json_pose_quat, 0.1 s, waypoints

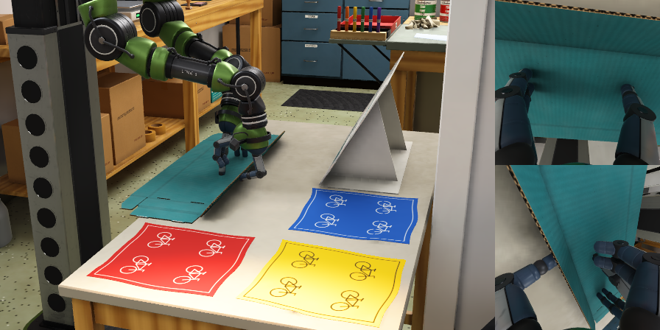R 461 -151 33, -49 8 -87, -85 14 50, 43, tips 0 -30 129, 12 29 130, -12 29 130. L 412 -16 16, 0 1 -100, 0 -100 -1, 126, tips 0 76 145, 12 -74 147, -12 -74 147. Base. Camera 1026 -1645 621, -31 89 -34, 95 33 -1
{"right": {"position": [0.461, -0.151, 0.033], "rotation": [0.168, 0.625, -0.736, -0.198], "gripper": 0.043, "thumb": [0.000, -0.030, 0.129], "index": [0.012, 0.029, 0.130], "middle": [-0.012, 0.029, 0.130]}, "left": {"position": [0.412, -0.016, 0.016], "rotation": [0.006, -1.000, -0.002, -0.001], "gripper": 0.126, "thumb": [0.000, 0.076, 0.145], "index": [0.012, -0.074, 0.147], "middle": [-0.012, -0.074, 0.147]}, "base": [0.000, 0.000, 0.000]}

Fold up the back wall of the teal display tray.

{"right": {"position": [0.455, -0.150, 0.040], "rotation": [0.147, 0.630, -0.742, -0.176], "gripper": 0.028, "thumb": [0.000, -0.016, 0.121], "index": [0.012, 0.030, 0.130], "middle": [-0.012, 0.030, 0.130]}, "left": {"position": [0.411, -0.014, 0.001], "rotation": [0.017, -1.000, -0.008, 0.002], "gripper": 0.118, "thumb": [0.000, 0.074, 0.145], "index": [0.012, -0.065, 0.149], "middle": [-0.012, -0.069, 0.149]}, "base": [0.001, 0.000, 0.000]}
